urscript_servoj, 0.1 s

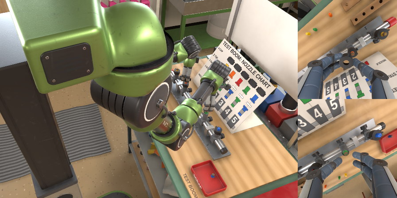R joints -26 25 75 17 -75 146, 584 44 1027, -8 -14 -99, -50 -85 16, 25, tips 0 -21 145, 12 21 147, -12 20 146. L joints -3 15 92 -29 -78 -136, 607 244 1044, 0 1 -100, 74 67 1, 22, tips 0 19 145, 12 -20 147, -12 -20 146. Torso joints 816. Base. Camera -74 -560 1904, 35 61 -70, 88 -47 3
servoj([-0.4531, 0.4391, 1.3175, 0.2945, -1.3037, 2.5431]) # right
rq_move(205) # right
set_thumb([0.000, -0.021, 0.145]) # right
set_index([0.012, 0.021, 0.147]) # right
set_middle([-0.012, 0.020, 0.146]) # right
servoj([-0.0575, 0.2612, 1.6055, -0.4977, -1.3600, -2.3683]) # left
rq_move(210) # left
set_thumb([0.000, 0.019, 0.145]) # left
set_index([0.012, -0.020, 0.147]) # left
set_middle([-0.012, -0.020, 0.146]) # left
set_torso([0.816])
set_base([0.000, 0.000, 0.0000])

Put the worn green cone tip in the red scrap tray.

servoj([-0.4534, 0.4369, 1.2881, 0.2967, -1.2736, 2.5339]) # right
rq_move(221) # right
set_thumb([0.000, -0.017, 0.145]) # right
set_index([0.012, 0.016, 0.147]) # right
set_middle([-0.012, 0.016, 0.146]) # right
rq_move(240) # left
set_thumb([0.000, -0.006, 0.134]) # left
set_index([0.012, 0.002, 0.138]) # left
set_middle([-0.012, 0.000, 0.138]) # left
set_base([0.000, 0.000, -0.0001])
